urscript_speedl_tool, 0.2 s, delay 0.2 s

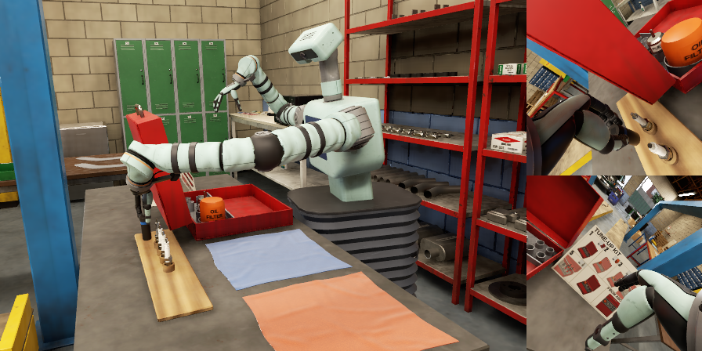R -149 113 1756, 0 100 0, -98 0 -18, 81, tips 13 -10 103, 18 89 104, 3 90 105. L -320 345 1048, 3 100 2, 48 0 -88, 16, tips 13 -23 104, 17 -50 105, 3 -53 105. Base. Camera 448, -1 22 97, 100 3 0

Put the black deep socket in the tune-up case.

speedl(in_tool([0.000, 0.000, 0.000, 0.00, 0.00, 0.00]), a=5) # right
rq_move(0) # right
set_thumb([0.000, 0.000, 0.000]) # right
set_index([0.000, 0.000, 0.000]) # right
set_middle([0.000, 0.000, 0.000]) # right
speedl(in_tool([0.009, 0.065, -0.109, 0.01, 0.00, -0.28]), a=5) # left
rq_move(252) # left
set_thumb([0.000, 0.000, 0.000]) # left
set_index([0.000, 0.000, 0.000]) # left
set_middle([0.000, 0.000, 0.000]) # left
set_base([0.000, 0.000, 0.00])
